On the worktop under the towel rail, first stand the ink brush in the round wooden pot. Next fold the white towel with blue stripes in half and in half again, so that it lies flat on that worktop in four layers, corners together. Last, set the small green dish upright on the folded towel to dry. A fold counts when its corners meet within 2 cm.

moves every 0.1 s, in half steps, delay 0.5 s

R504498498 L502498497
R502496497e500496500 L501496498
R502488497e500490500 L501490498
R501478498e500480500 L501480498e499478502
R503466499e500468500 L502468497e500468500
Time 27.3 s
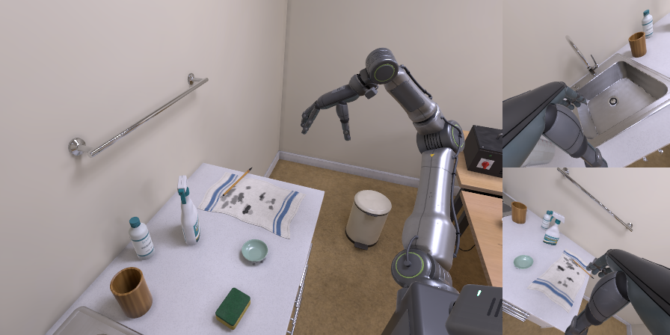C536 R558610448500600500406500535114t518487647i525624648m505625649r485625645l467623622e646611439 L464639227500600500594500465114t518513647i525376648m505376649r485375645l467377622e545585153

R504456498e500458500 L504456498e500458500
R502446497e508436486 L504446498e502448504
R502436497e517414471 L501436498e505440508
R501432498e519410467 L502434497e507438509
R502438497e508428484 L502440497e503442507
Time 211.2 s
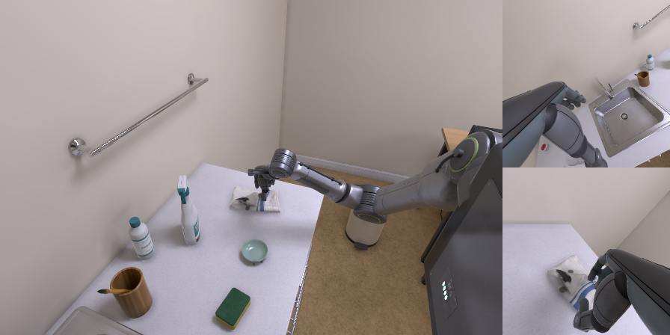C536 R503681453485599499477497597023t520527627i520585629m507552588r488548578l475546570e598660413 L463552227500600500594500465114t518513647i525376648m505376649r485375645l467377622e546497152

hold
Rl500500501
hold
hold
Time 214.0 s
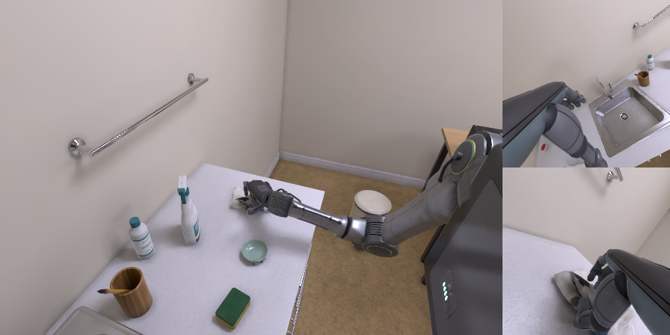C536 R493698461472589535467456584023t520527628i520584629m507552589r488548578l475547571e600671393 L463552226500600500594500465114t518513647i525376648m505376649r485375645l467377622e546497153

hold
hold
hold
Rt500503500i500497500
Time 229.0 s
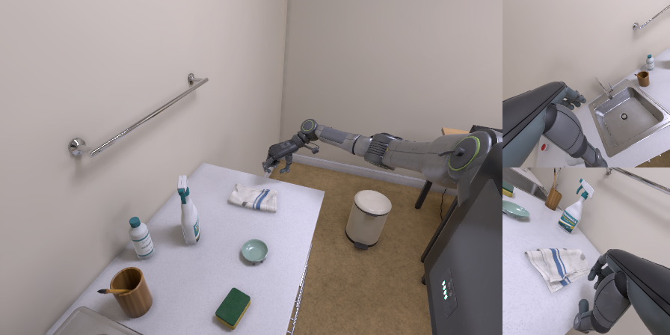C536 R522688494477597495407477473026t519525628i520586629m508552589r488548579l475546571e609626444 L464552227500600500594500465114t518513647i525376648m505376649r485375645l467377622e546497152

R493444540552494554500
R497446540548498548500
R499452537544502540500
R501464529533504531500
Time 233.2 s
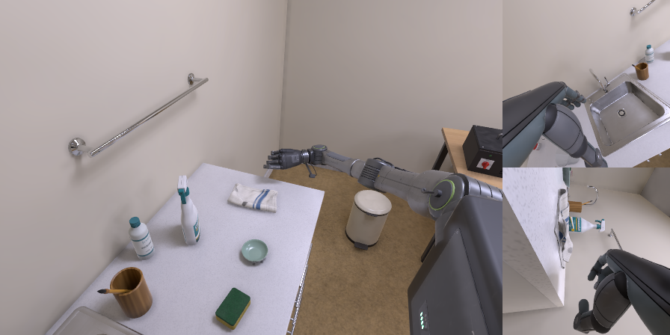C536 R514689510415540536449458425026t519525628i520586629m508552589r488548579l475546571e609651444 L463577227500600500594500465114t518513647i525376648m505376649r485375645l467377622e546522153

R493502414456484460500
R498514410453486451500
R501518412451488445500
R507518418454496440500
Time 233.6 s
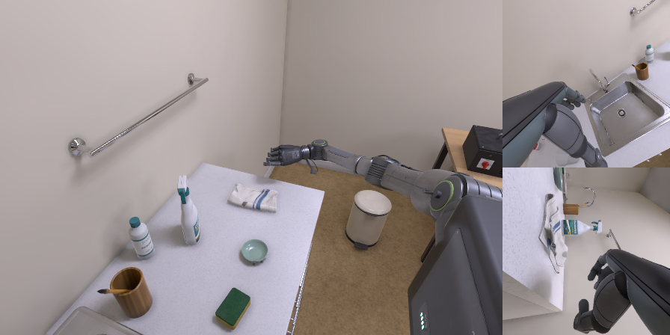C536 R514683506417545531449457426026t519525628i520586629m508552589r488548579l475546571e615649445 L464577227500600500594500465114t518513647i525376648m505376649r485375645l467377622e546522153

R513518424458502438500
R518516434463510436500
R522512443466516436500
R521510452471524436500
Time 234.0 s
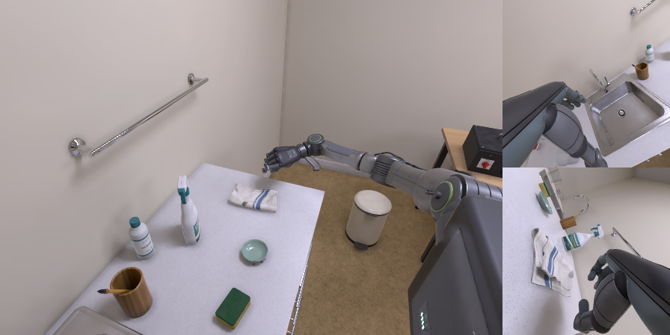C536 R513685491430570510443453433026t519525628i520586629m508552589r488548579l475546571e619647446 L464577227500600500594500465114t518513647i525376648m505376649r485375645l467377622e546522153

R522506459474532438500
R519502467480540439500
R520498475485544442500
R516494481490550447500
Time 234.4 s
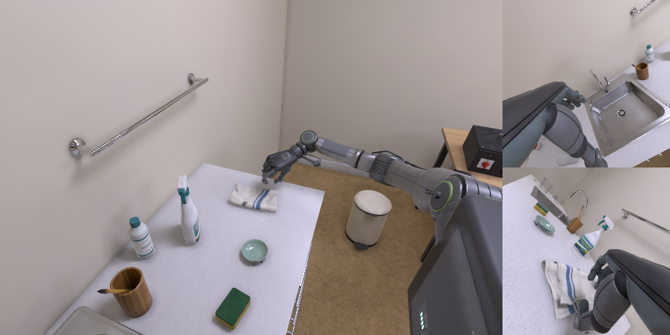C536 R517690477461591491425462445026t519525628i520586629m508552589r488548579l475546571e619646446 L463577227500600500594500465114t518513647i525376648m505376649r485375645l467377622e546522153

R513492489495556450500
R509486496499562455500
R506484501502566462500
R502482504507568469500
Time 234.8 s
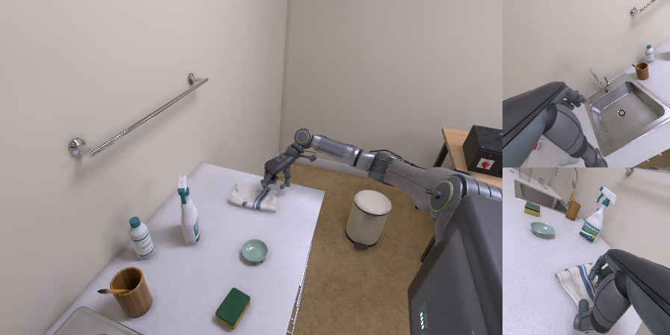C536 R522692471494598481407488466026t519525628i520586629m508552589r488548579l475546571e618646447 L463577227500600500594500465114t518513647i525376648m505376649r485375645l467377622e546522153

R500486507508566475500
R499494506509556482500
R497506505507544488500
R500520500507528492500
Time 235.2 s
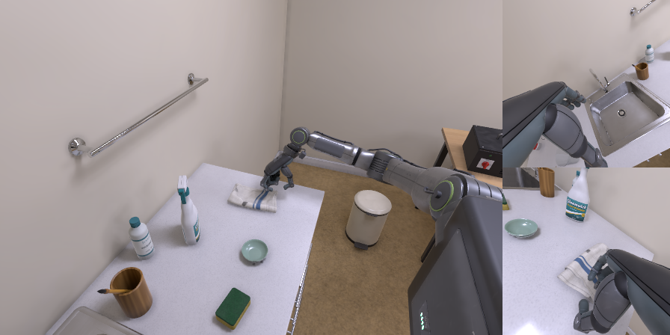C536 R525691469517596476401517499026t519525628i520586629m508552589r488548579l475546571e617645447 L464577227500600500594500465114t518513647i525376648m505376649r485375645l467377622e546522153

R499528497
R502528497503506499500
R502522497
R502512497
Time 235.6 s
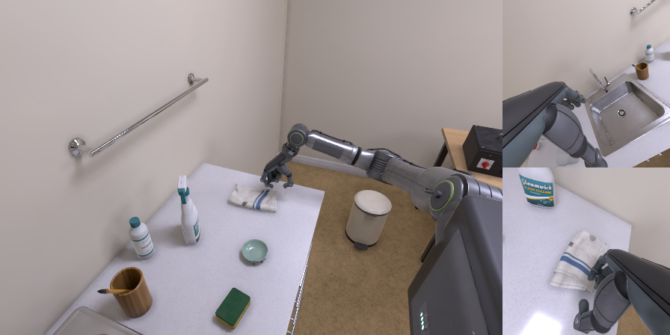C536 R525689470521594473412530536026t519525628i520586629m508552589r488548579l475546571e616645447 L464577227500600500594500465114t518513647i525376648m505376649r485375645l467377622e546522153

hold
hold
hold
R501502494
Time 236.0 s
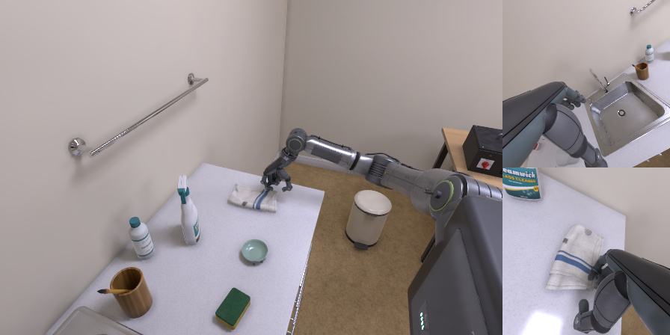C536 R525694470520594473417531545026t519525628i520586629m508552589r488548579l475546571e615648446 L463577227500600500594500465114t518513647i525376648m505376649r485375645l467377622e546522153

R502506489
R502512485
R501514482
R503516483
R503516488
R504514493
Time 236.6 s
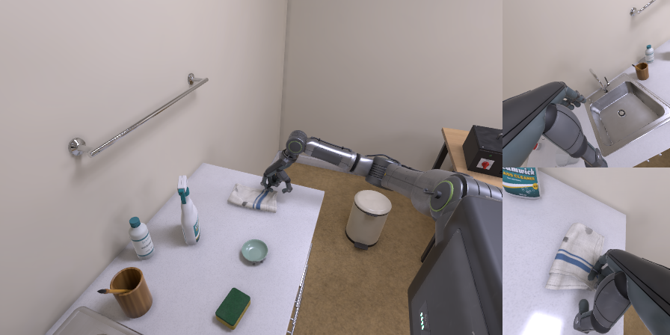C536 R525695470520594473417531546026t519525628i520586629m508552589r488548579l475546571e616650445 L463577227500600500594500465114t518513647i525376648m505376649r485375645l467377622e546522153

R504514498
R505510503
R506506506
R507500509
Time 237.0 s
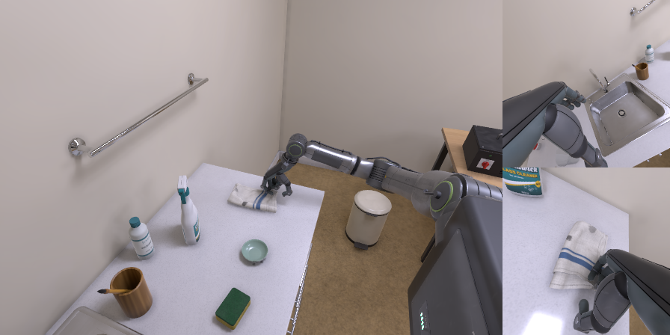C536 R525698468520594473417531546026t519525628i520586629m508552589r488548579l475546571e616652444 L463577227500600500594500465114t518513647i525376648m505376649r485375645l467377622e546522153

R508498510
R508498510
R510498511
R510498511
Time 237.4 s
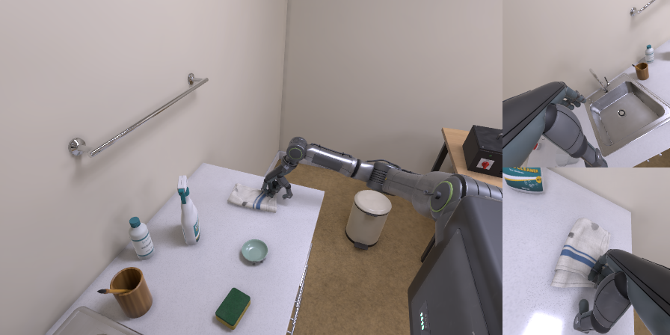C536 R526701467520594473417531546026t519525628i520586629m508552589r488548579l475546571e617654443 L463577227500600500594500465114t518513647i525376648m505376649r485375645l467377622e546522153

R510498511
R508498510
R508498510
R508496510
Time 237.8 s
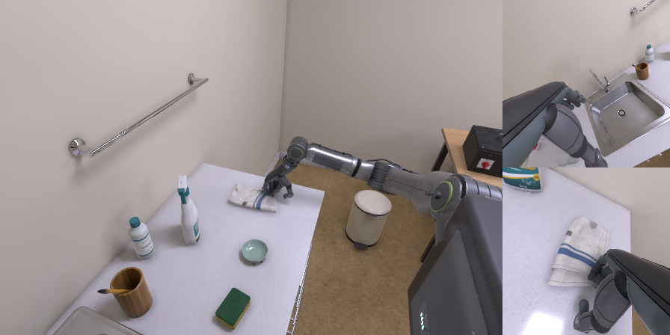C536 R527701469520594473417531546026t519525628i520586629m508552589r488548579l475546571e617653443 L463577227500600500594500465114t518513647i525376648m505376649r485375645l467377622e546522153

R508496510
R508496510
R510498511
R510498511
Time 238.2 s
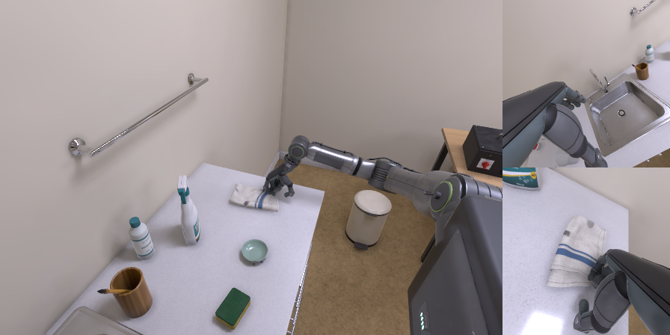C536 R528701471520594473417531546026t519525628i520586629m508552589r488548579l475546571e618652443 L463577227500600500594500465114t518513647i525376648m505376649r485375645l467377622e546522153

R510498511
R510498511
R510498511
R511498513
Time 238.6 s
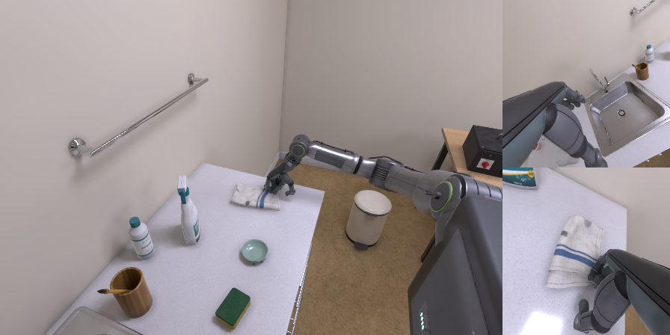C536 R529701473520594473416531546026t519525628i520586629m508552589r488548579l475546571e619651444 L463577227500600500594500465114t518513647i525376648m505376649r485375645l467377622e546522153

R511496513
R510494515
R510490518
R509480524
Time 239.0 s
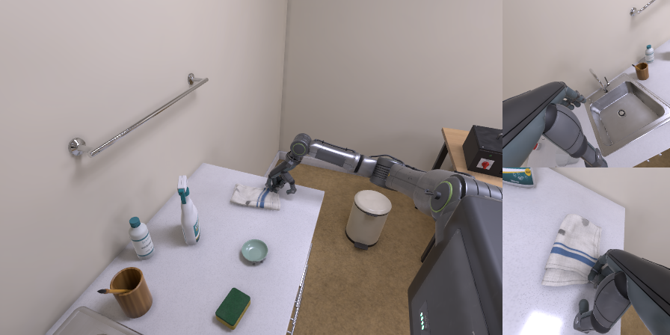C536 R531701475520594473416531546026t519525628i520586629m508552589r488548579l475546571e619649445 L463577227500600500594500465114t518513647i525376648m505376649r485375645l467377622e546522153

R506470529
R501464533
R497462540501498503500
R491466550505496508500
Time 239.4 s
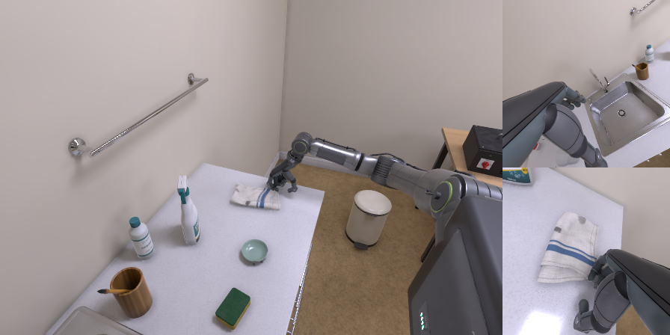C536 R532701478520594473417531546026t519525628i520586629m508552589r488548579l475546571e620648445 L463577227500600500594500465114t518513647i525376648m505376649r485375645l467377622e546522153

R483472560507492511500
R480480558508492514500
R481484547506494513500
R490490529
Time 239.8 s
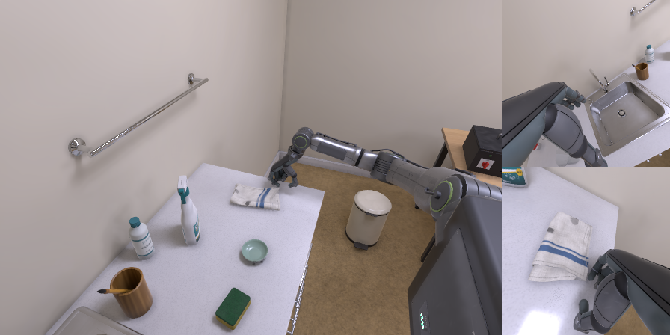C536 R533697483520594473417531546026t519525628i520586629m508552589r488548579l475546571e619645447 L464577227500600500594500465114t518513647i525376648m505376649r485375645l467377622e546522153

hold
hold
hold
R503498490506496506500
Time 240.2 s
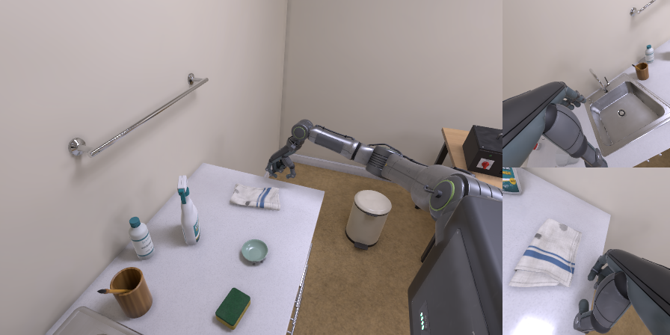C536 R530693493516596476413525543026t519525628i520586629m508552589r488548579l475546571e615641449 L464577227500600500594500465114t518513647i525376648m505376649r485375645l467377622e546522153

R505502484511490513500
R509506473517482526500
R514512464522476537500
R513516454525474543500
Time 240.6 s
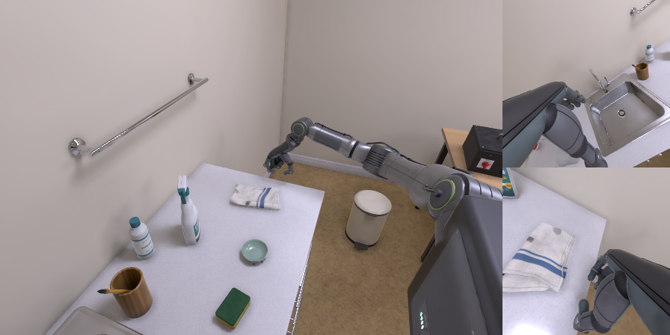C536 R528692497513597478412521542026t519525628i520586629m508552589r488548579l475546571e613640450 L463577227500600500594500465114t518513647i525376648m505376649r485375645l467377622e546522153

R511520451526474546500
R502524454524476545500
R494528459522480541500
R491526469517486534500
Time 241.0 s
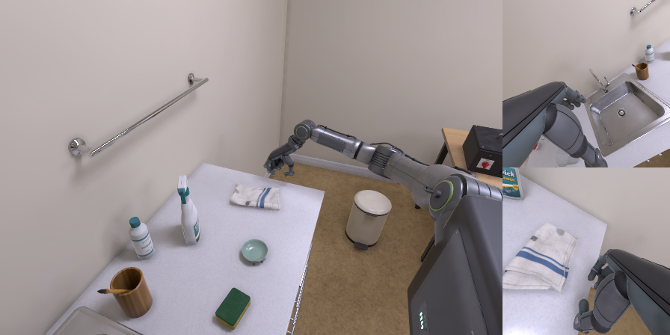C536 R528692495507598484409513539026t519525628i520586629m508552589r488548579l475546571e619640449 L463577227500600500594500465114t518513647i525376648m505376649r485375645l467377622e546522153

R492518479512490523500
R496508488506494513500 L502500497
R500502493503498507500
hold
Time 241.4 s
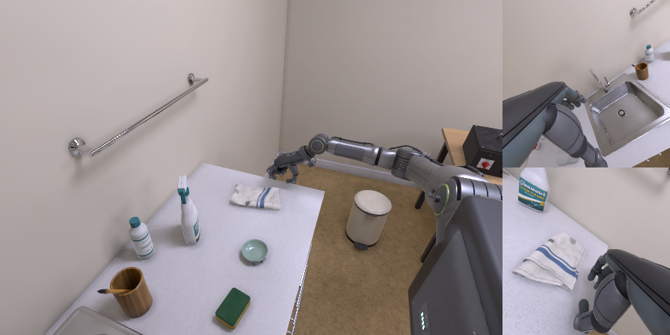C536 R529696489483599498404484523026t519525628i520586629m508552589r488548579l475546571e637641445 L464577227500600500594500465114t518513647i525376648m505376649r485375645l467377622e546522153

hold
hold
R497500489498496499500
R493502480499494497500
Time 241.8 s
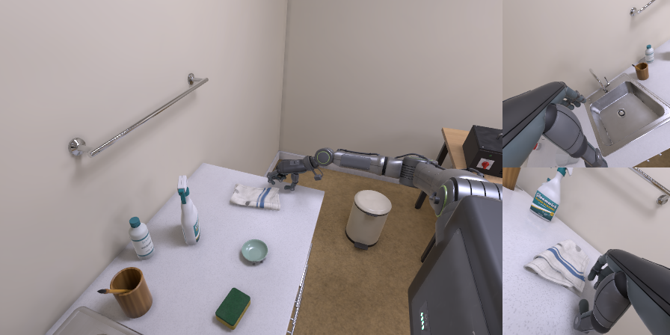C536 R527700485467594505407467514026t519525628i520586629m508552589r488548579l475546571e642646441 L463577227500600500594500465114t518513647i525376648m505376649r485375645l467377622e546522153

R490502471499490497500
R487504464500488496500
R487504464500488496500
R486506466500488496500
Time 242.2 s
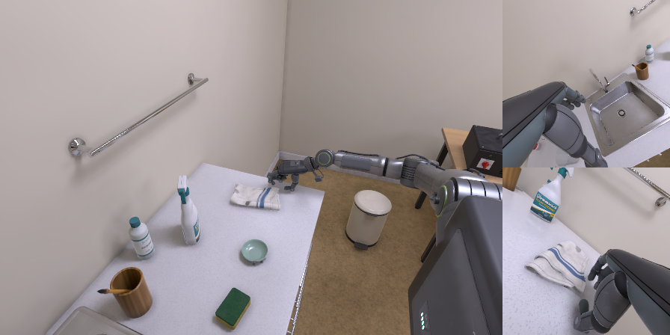C536 R527700485466594505407466514026t519525628i520586629m508552589r488548579l475546571e642646441 L464577227500600500593500465114t518513647i525376648m505376649r485375645l467377622e546522153

R487504476
R487504487
R487504495
R487504499
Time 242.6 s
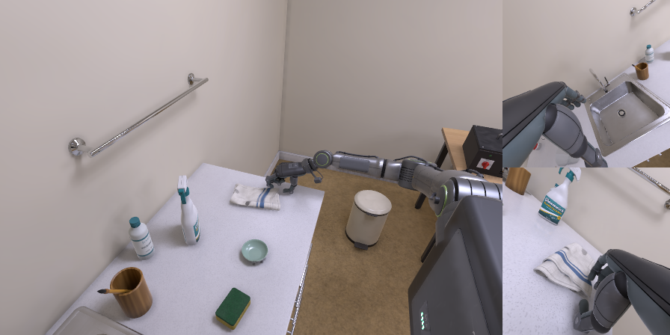C536 R525701480468595503406468508026t519525628i520586629m508552589r488548579l475546571e641648441 L464577227500600500594500465114t518513647i525376648m505376649r485375645l467377622e546522153

R489502498
R491498499
R494498499
R493498500
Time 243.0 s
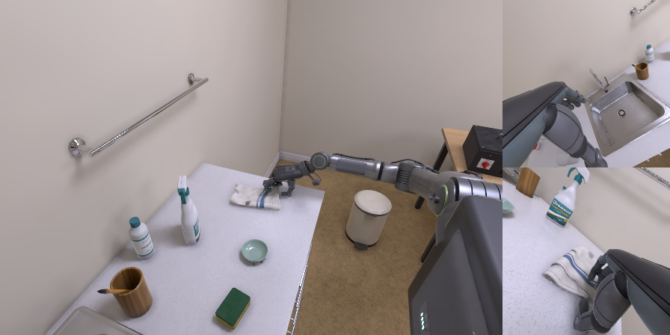C536 R522702476469595502405469504026t519525628i520586629m508552589r488548579l475546571e639650440 L464577227500600500594500465114t518513647i525376648m505376649r485375645l467377622e546522153

R492498498
R492498498t501500500
R494498499
R496498500t501501500
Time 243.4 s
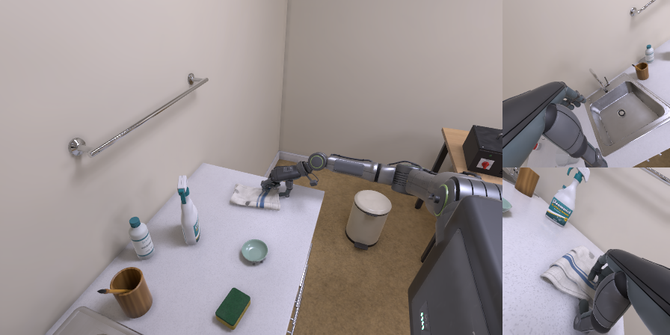C536 R520703476469595502405469504026t519525628i520586629m508552589r488548579l475546571e636652440 L464577227500600500594500465114t518513647i525376648m505376649r485375645l467377622e546522153

hold
R499498497
hold
hold
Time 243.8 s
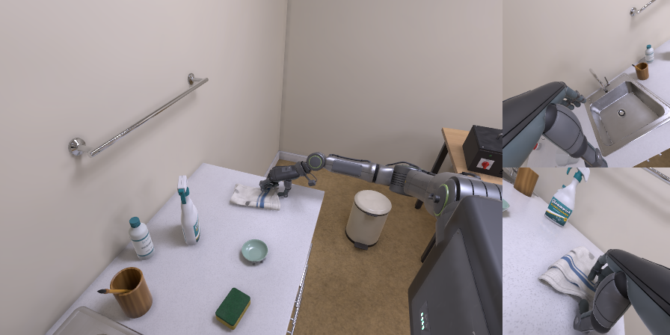C536 R519703476469595502405469504026t519525628i520586629m508552589r488548579l475546571e635653439 L464577227500600500594500465114t518513647i525376648m505376649r485375645l467377622e546522153

R501496498
R499494497t499500500
R497492498
R497492498
R496490500
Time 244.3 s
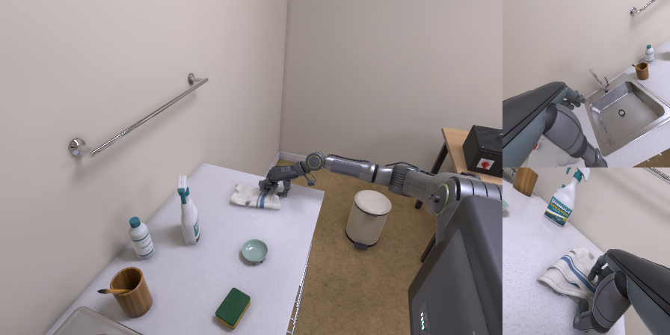C536 R518703476469595502405469504025t520526628i520586629m508552589r488548579l475546571e634653439 L464577227500600500594500465114t518513647i525376648m505376649r485375645l467377622e546522153

R497488498
R497488498
R497488498
R498488499
R498488499
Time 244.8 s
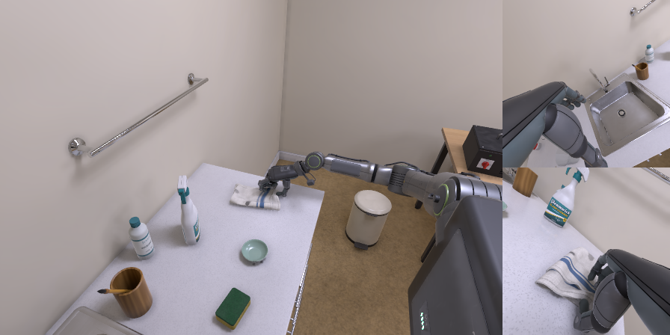C536 R517702476469595502405469505025t519526628i520586629m508552589r488548579l475546571e634653440 L464577227500600500594500465114t518513647i525376648m505376649r485375645l467377622e546522153

hold
hold
hold
hold
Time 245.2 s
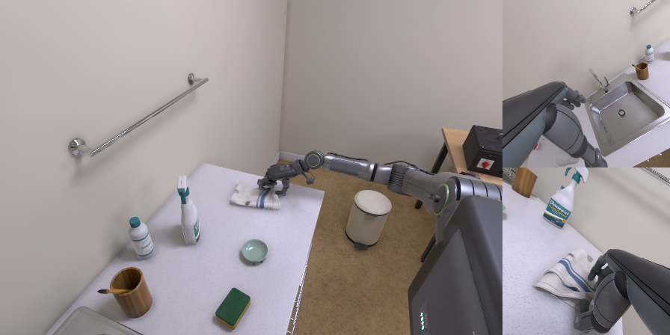C536 R517700476469595502405469504025t519526628i520586629m508552589r488548579l475546571e633653440 L464577227500600500594500465114t518513647i525376648m505376649r485375645l467377622e546522153

hold
hold
R503498499
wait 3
R501494498
R498492499
R497488498
R497486498
R497484498
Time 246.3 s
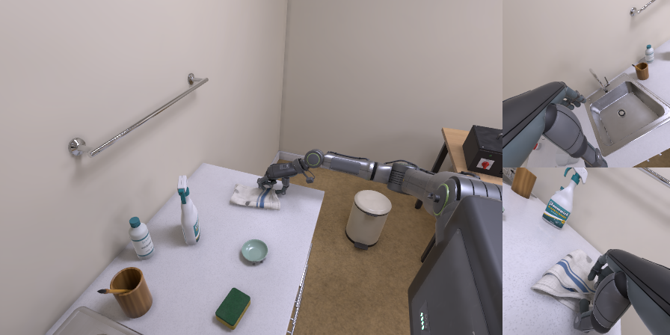C536 R516700476469595502405469504025t519526628i520586629m508552589r488548579l475546571e633652441 L464577227500600500594500465114t518513647i525376648m505376649r485375645l467377622e546522153

R497484498
R496484500
R496486500
R497486498
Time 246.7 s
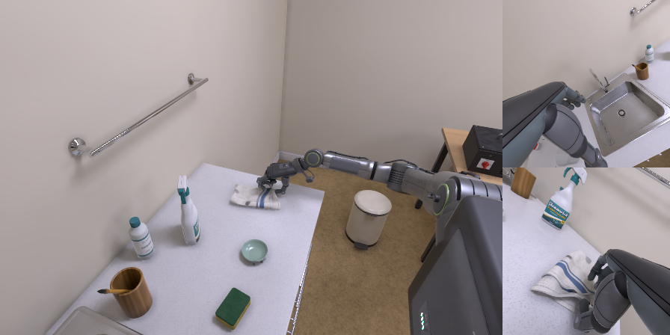C536 R516699477469595502405469504025t519526628i520586629m508552589r488548579l475546571e633652441 L464577227500600500594500465114t518513647i525376648m505376649r485375645l467377622e546522153

R497488498
hold
hold
hold
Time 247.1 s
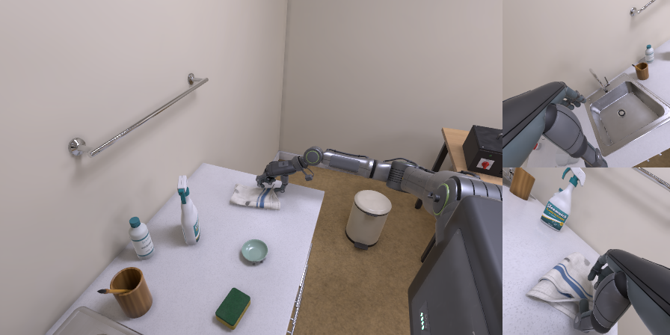C536 R515696477469595502405469504025t519526628i520586629m508552589r488548579l475546571e632651442 L464577227500600500594500465114t518513647i525376648m505376649r485375645l467377622e546522153

R504500498
R505502496
R507506492
R507506492
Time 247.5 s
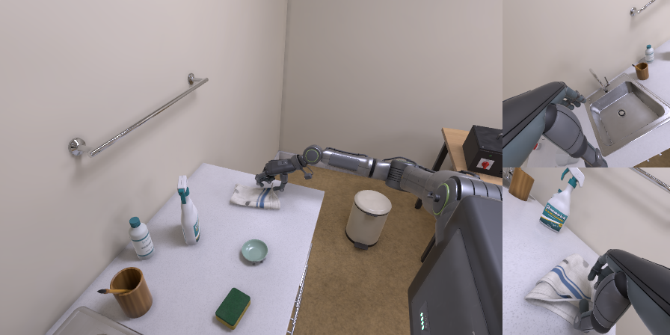C536 R514695477469595502405469504025t519526628i520586629m508552589r488548579l475546571e632650442 L464577227500600500594500465114t518513647i525376648m505376649r485375645l467377622e546522153

R507508492
R507508492
R507510492
R505510491
R502510492
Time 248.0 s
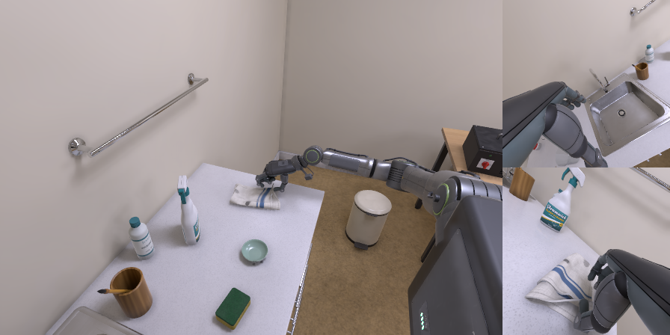C536 R515696476469595502405469504025t519526628i520586629m508552589r488548579l475546571e632650442 L464577227500600500594500465114t518513647i525376648m505376649r485375645l467377622e546522153

R501508491
R501508491
R500508493
R499508495
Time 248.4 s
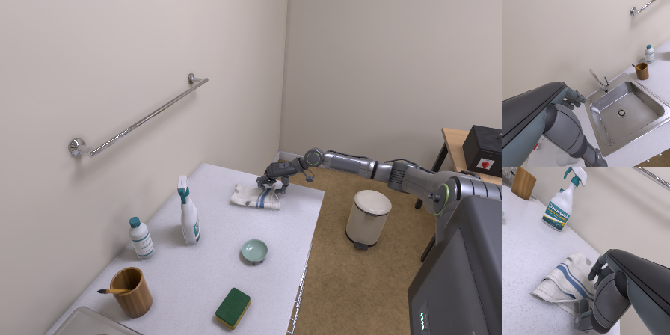C536 R516697475469595502405469504025t519526628i520586629m508552589r488548579l475546571e633651441 L464577227500600500594500465114t518513647i525376648m505376649r485375645l467377622e546522153

R496508495
R496506495
R496506495
R498504496
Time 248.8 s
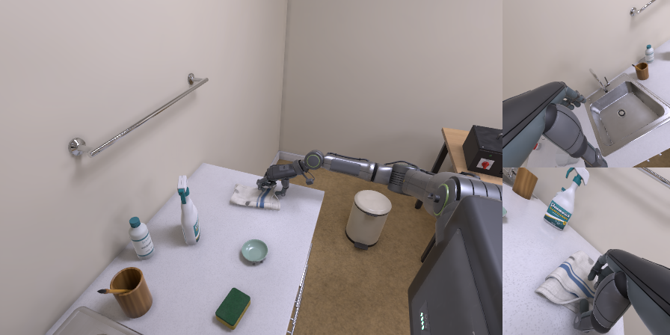C536 R516700474469595502405469504025t519526628i520586629m508552589r488548579l475546571e634653440 L464577227500600500594500465114t518513647i525376648m505376649r485375645l467377622e546522153

R498504496
hold
hold
hold
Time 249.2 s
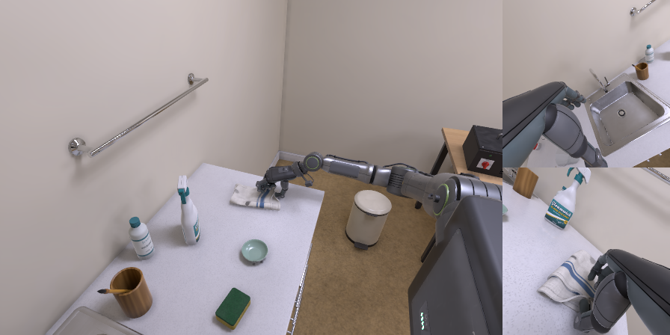C536 R515702473469595502405469504025t519526628i520586629m508552589r488548579l475546571e633654439 L464577227500600500594500465114t518513647i525376648m505376649r485375645l467377622e546522153

R500498500
R501498503
R500496504
R500496507
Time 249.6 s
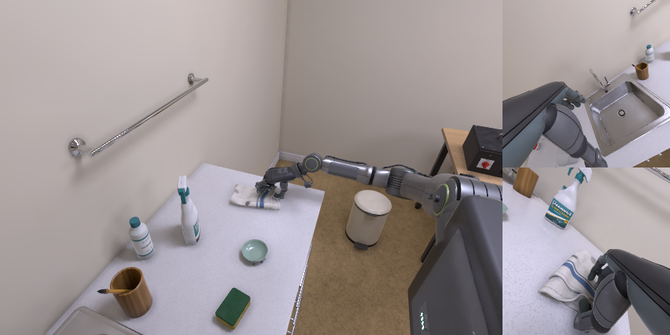C536 R514703473469595502405469504025t519526628i520586629m508552589r488548579l475546571e632656439 L464577227500600500594500465114t518513647i525376648m505376649r485375645l467377622e546522153

R499496509
R499496509
R499496509
R501496510
R501496510
R504496509
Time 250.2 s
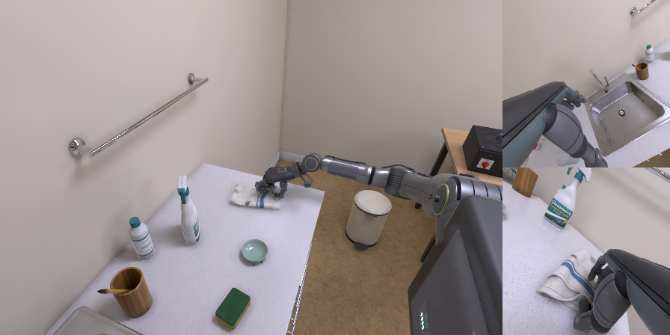C536 R514702474469595502405469504025t519526628i520586629m508552589r488548579l475546571e631655439 L464577227500600500594500465114t518513647i525376648m505376649r485375645l467377622e546522153

R502494508
R504496509
R504496509
R504496509
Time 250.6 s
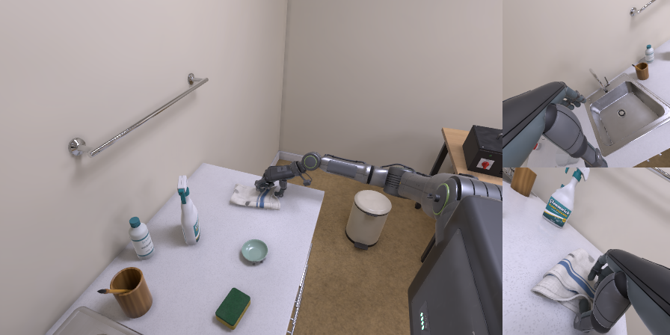C536 R514702476469595502405469504025t519526628i520586629m508552589r488548579l475546571e630655439 L464577227500600500594500465114t518513647i525376648m505376649r485375645l467377622e546522153

R505496508
R503496507
hold
hold
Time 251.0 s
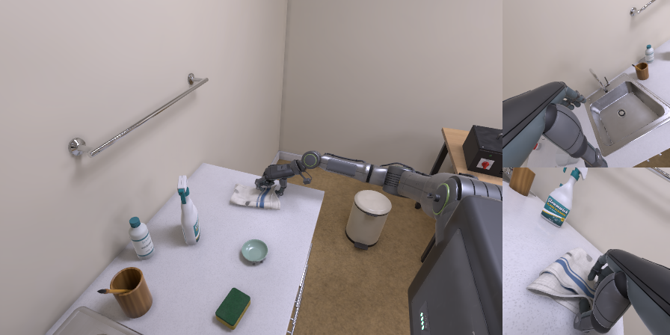C536 R514702478469595502405469504025t519526628i520586629m508552589r488548579l475546571e630654440 L464577227500600500594500465114t518513647i525376648m505376649r485375645l467377622e546522153

hold
R502498501
R502498504
R503498507
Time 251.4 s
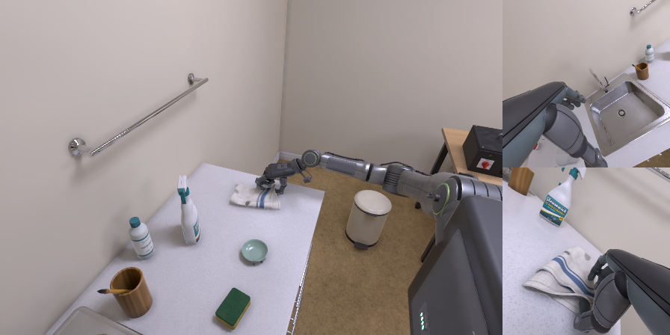C536 R515702480469595502405469504025t519526628i520586629m508552589r488548579l475546571e629654440 L464577227500600500594500465114t518513647i525376648m505376649r485375645l467377622e546522153

R503498507
R502498508
R504498509
R504498509
R504498509
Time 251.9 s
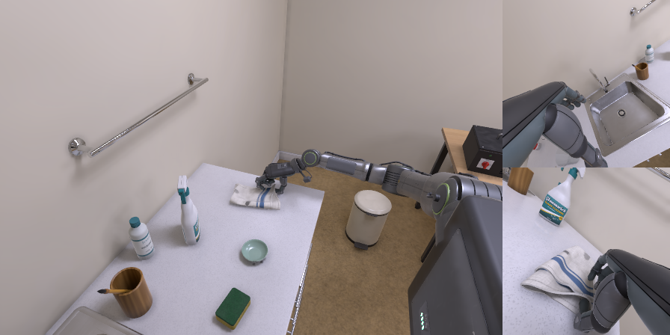C536 R515702480469595502405469504025t519526628i520586629m508552589r488548579l475546571e629654441 L464577227500600500594500465114t518513647i525376648m505376649r485375645l467377622e546522153

R504498509
R505498508
R505498508
R504498505
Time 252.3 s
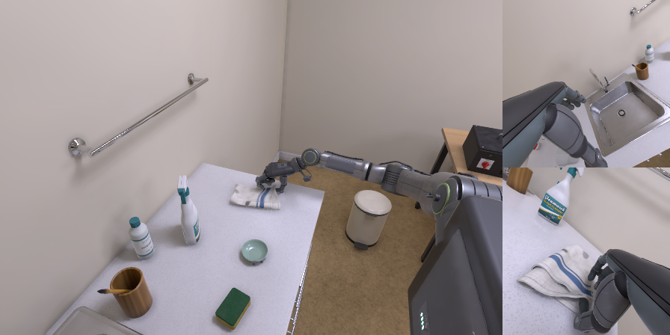C536 R515702482469595501405469504025t519526628i520586629m508552589r488548579l475546571e628653441 L464577227500600500594500465114t518513647i525376648m505376649r485375645l467377622e546522153

hold
R503496499
hold
hold
